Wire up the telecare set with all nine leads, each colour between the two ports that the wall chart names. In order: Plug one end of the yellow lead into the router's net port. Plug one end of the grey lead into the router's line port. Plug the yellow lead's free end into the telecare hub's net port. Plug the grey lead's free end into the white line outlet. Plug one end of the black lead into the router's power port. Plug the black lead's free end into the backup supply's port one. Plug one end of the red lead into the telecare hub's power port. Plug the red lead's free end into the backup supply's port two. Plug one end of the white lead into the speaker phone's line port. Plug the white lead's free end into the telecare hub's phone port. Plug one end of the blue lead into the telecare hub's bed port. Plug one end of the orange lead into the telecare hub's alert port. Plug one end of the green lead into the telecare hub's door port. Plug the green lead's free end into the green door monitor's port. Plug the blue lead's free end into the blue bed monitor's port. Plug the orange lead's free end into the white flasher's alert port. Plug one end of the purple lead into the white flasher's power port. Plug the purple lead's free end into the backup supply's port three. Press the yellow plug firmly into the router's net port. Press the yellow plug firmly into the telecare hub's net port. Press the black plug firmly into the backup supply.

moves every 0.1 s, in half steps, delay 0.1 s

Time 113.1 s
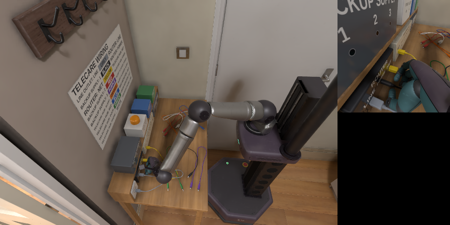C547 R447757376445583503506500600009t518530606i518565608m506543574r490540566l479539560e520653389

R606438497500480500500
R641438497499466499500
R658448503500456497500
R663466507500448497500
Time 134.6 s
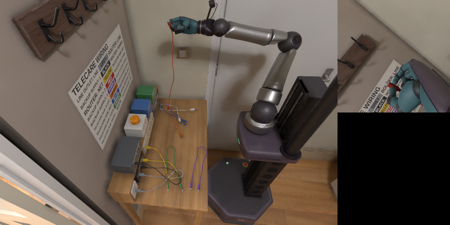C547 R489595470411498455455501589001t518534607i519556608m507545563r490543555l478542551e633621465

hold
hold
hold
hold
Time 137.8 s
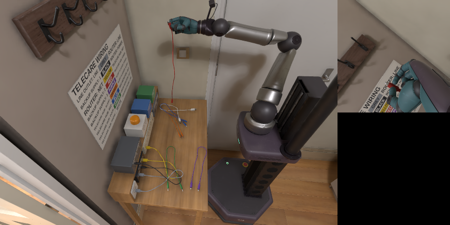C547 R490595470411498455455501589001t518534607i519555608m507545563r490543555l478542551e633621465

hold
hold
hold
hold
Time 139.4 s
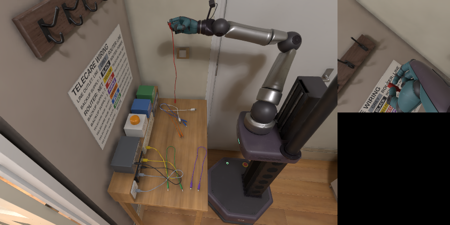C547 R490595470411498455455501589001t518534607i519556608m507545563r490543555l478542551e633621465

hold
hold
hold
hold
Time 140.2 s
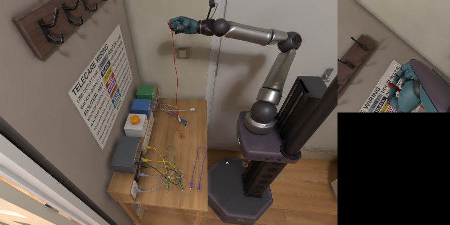C547 R490595470411498455455501589001t518534607i519556608m507545563r490543555l478542551e633621465

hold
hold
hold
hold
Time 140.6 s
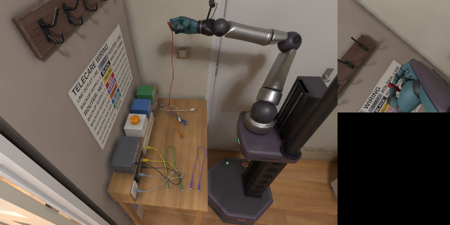C547 R490595470411498455455501589001t518534607i519556608m507545563r490543555l478542551e633621465

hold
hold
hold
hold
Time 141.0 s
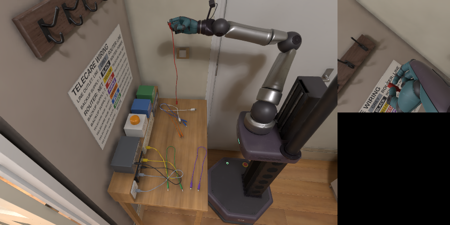C547 R490595470411498455455501589001t518534607i519556608m507545563r490543555l478542551e633621465

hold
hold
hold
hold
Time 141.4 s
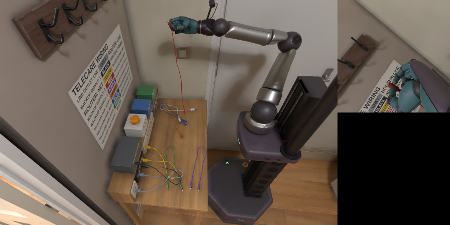C547 R490595470411498455455501589001t518534607i519556608m507545563r490543555l478542551e633621465

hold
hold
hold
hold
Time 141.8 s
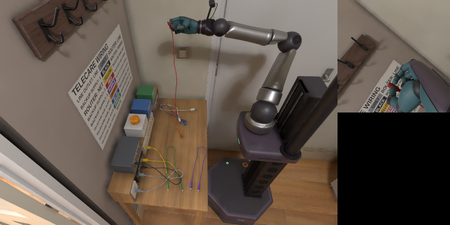C547 R490595470411498455455501589001t518534607i519556608m507545563r490543555l478542551e633621465

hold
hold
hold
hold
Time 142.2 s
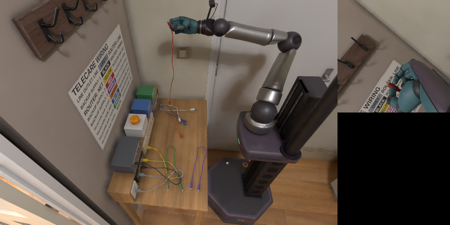C547 R490595470411498455455501589001t518534607i519556608m507545563r490543555l478542551e633621465

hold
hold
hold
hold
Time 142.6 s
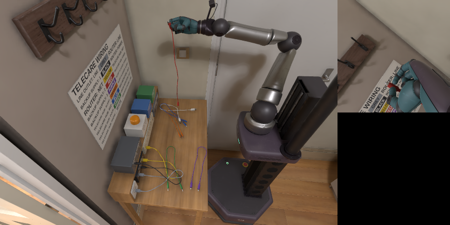C547 R490595470411498455455501589001t518534607i519556608m507545563r490543555l478542551e633621465

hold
Rt500507496
hold
hold
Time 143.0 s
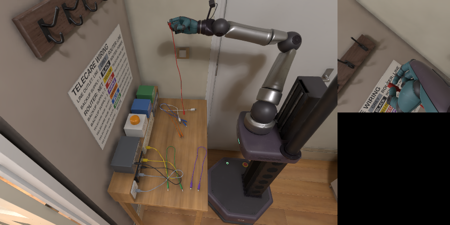C547 R490595470411498455455501589001t518534607i519556608m507545563r490543555l478542551e633621465

hold
hold
hold
hold
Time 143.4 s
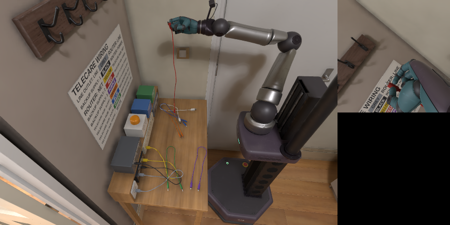C547 R490595470411498455455501589001t518534607i519556608m507545563r490543555l478542551e633621465

hold
hold
hold
hold
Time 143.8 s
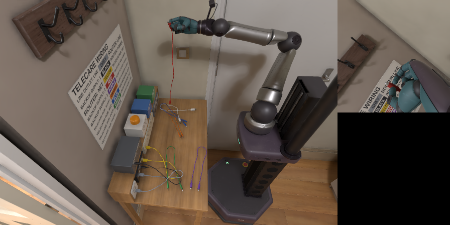C547 R490595470411498455455501589001t518534607i519556608m507545563r490543555l478542551e633621465

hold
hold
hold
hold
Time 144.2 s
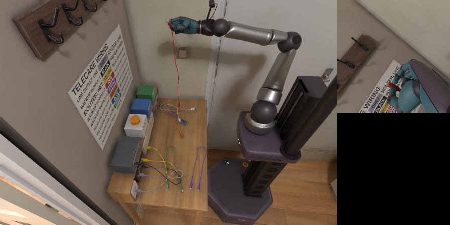C547 R490595470411498455455501589001t518534607i519556608m507545563r490543555l478542551e633621465

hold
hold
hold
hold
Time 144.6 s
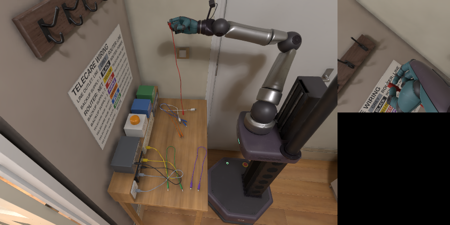C547 R490595470411498455455501589001t518534607i519556608m507545563r490543555l478542551e633621465

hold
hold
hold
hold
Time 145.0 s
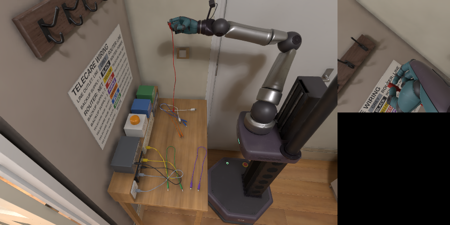C547 R490595470411498455455501589001t518534607i519556608m507545563r490543555l478542551e633621465

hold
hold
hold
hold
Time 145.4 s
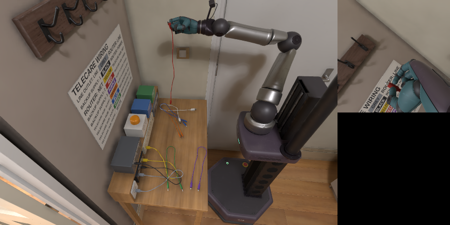C547 R490595470411498455455501589001t518534607i519556608m507545563r490543555l478542551e633621465

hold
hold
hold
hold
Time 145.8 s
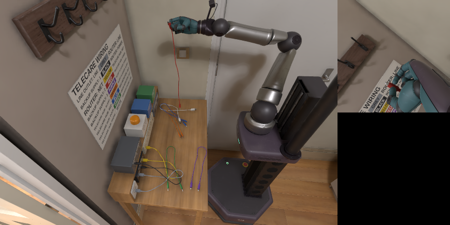C547 R490595470411498455455501589001t518534607i519556608m507545563r490543555l478542551e633621465

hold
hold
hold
R505502480501500499500e506502500
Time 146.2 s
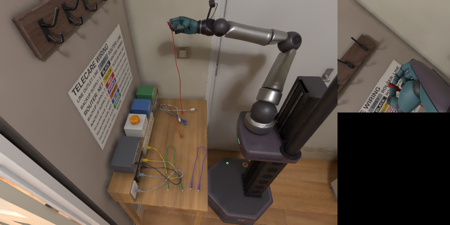C547 R490595470411498455455501589001t518534607i519556608m507545563r490543555l478542551e633621465

R509508456503500497500e507508504
R517516422506500494500e510516510
R522524396505500491500e509520514
R526532378507500490500e505524521
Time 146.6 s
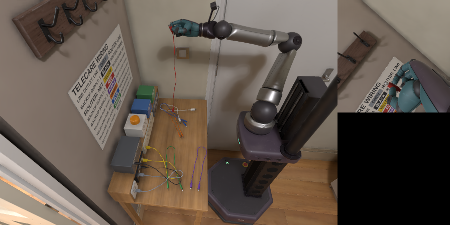C547 R491597462411501455455500589001t518534607i519556608m507545563r490543555l478542551e634622465

R530540371505500489500e491530533
R530544368505500489500t500508495i501493496e471532544
R529544369505500489500t501510495i502492496e451532550
R529544369507498490500t501511494i502491495e430526549
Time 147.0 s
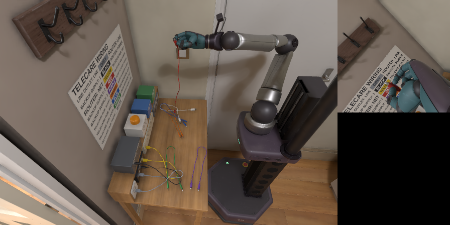C547 R496604441411508455455500589001t518534607i519556608m507545563r490543555l478542551e633626470

R529544369507498490500t501512493i502490494e413516544
R527548371505498491500t501513493i502488493e396508536
R525554374504500490500t501514492i502488492e400486515
R518572384e416470494
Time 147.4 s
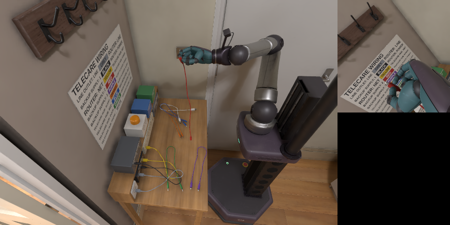C547 R501612419412514455454500589001t518535607i518556608m507545563r490543555l478542551e620630478

R509590401e418472490
R497610434t501512493i502489493e419490500
R485622469500500500500t500508496i501493496e394532523
R474626495500506500500t500506496i501494496e347582544
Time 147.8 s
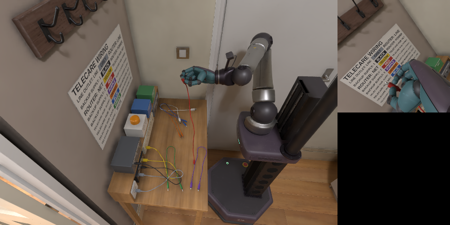C547 R501627404412517455455500589001t518535607i518556608m507545563r490543555l478542551e606626477

R472628506500510500500e314626546
R469628509500518500500t500508496i501493496e300646526
R468632513501522499500t501509495i502492495e318656502
R469634515501526496500t501511495i502491495e346648487
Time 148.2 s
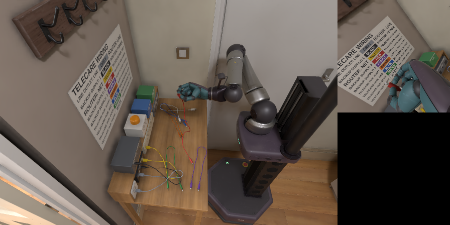C547 R496649406409516461461500592001t517534607i519556608m507545563r490543555l478542551e579643484

R469636518503528491500t501512494i502490494e376636475
R469636518505528483500t501513493i502488492e406604468
R468634519508528472500e429574467
R468632519509528459500e440550464
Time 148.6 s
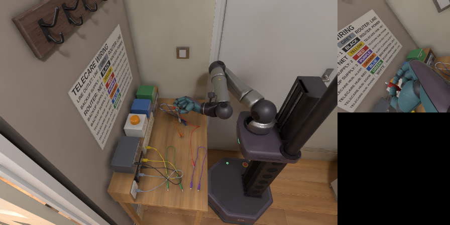C547 R491672409406523475475500597001t518535607i519556608m507545563r490543555l478542551e556666482

R466632520509528450500e448532467
R465634522507526446500e457522470
R464634523506526445500e461514471
R462632522503526445500e461514468
